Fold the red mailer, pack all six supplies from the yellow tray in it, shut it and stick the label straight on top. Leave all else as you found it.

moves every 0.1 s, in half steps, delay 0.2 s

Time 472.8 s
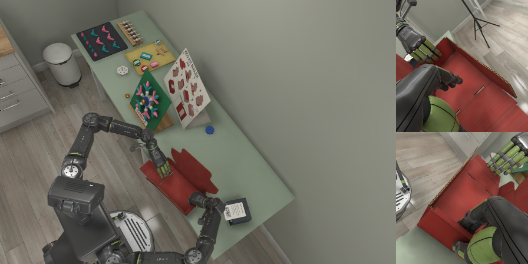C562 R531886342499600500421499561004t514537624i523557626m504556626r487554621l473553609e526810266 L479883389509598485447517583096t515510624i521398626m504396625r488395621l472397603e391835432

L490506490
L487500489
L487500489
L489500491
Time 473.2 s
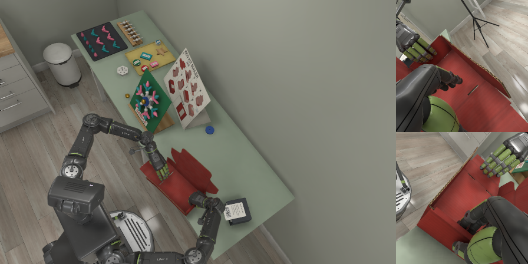C562 R531886342499600500421499561004t514537624i523556626m503555625r487554621l473553609e526810266 L478887387509598485446517583096t515510624i521398625m504396625r488395621l472398604e390837432

L490498490
Rt502526489m501495498l501500500 L491498491
L493500493
hold
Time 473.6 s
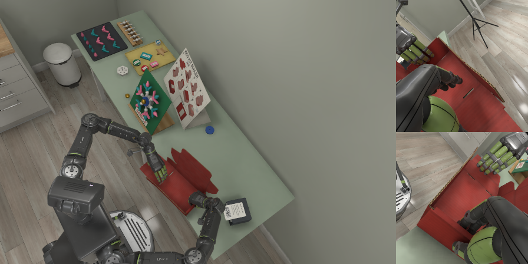C562 R531886342499600500421499561004t514537624i523556626m503555625r487554621l473553609e526810266 L476887385509598485447517583096t515510624i521398625m504396625r488395621l472398604e389837432

L498498497
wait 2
Rt501514495i498491497m500498499r501498499 L498490501t500501500i500497499m500499500
Rt500501500i500499500m500499500r500499500 L497482507t500502499i500496499m500498500r500498500l500497498
R499494498t500498500i500502500m500502500r500502500l500502500 L493476515499498498500
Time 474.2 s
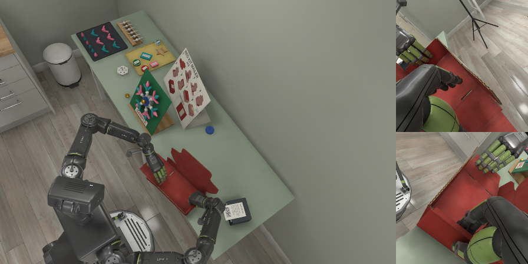C562 R531886342499600500421499561004t514537624i524556626m504556626r487554621l473553609e526810266 L475887384509598485446517583096t515510624i521398625m504396625r488395621l472398604e388837432

R498488501t500500499i500501500m500501500r500501500l500501500 L488472521495492496500
R497476502t500499500i500502500m500503500r500503500l500503500 L483474524493486493500
R493464505500504500500m500501500r500501500l500501500 L480480524490480490500
R491454509500506500500t500488500i500513499m500512500r500514500l499515500 L477484523487478489500
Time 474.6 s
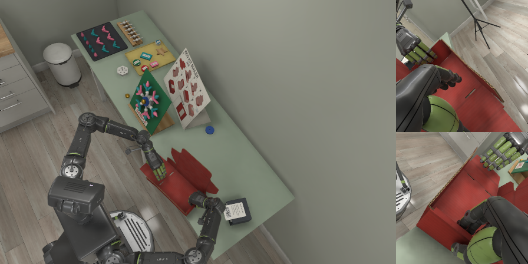C562 R531885342499600500421499561009t515534624i524558626m504557626r487555622l473554609e526809266 L474883387511598484445519581096t515512623i521395624m504394625r488393621l473398603e385835433

R490450510500506500500t500495500i499506499m500505500r500507500l499510500 L477486523486476488500
R483456517500504500500t500486499i498514499m500514499r500516500l500514501 L477490523486476488500
R476464525500504500500t501497500i498503500m500504500r501505500l500506500 L478492521486476488500
R465478537500506500500t501487500i499513500m500514500r501512500l500515500 L477498519488476486500
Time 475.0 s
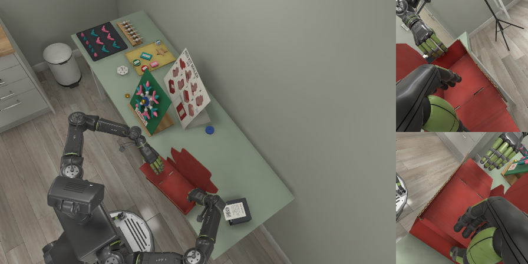C562 R530876344500600500423499564024t514527625i523567626m504565626r487565622l472565609e525805265 L470879392522595478435531569096t515512623i521394624m504394625r488393621l473398603e372834432

R455492547t500496500i499503500m500504500r501504500l500509500 L476504517490476485500
R448500551500504500500t500485500i500514500m500515500r500513500l500515500 L474510516488476484500
R447502553t500497500i500503500m500503500r500504500l500504500 L474512516490476483500
R449506553502502499500t500487500i500513500m500513500r500514500l500511498 L476514515490478483500l499498499
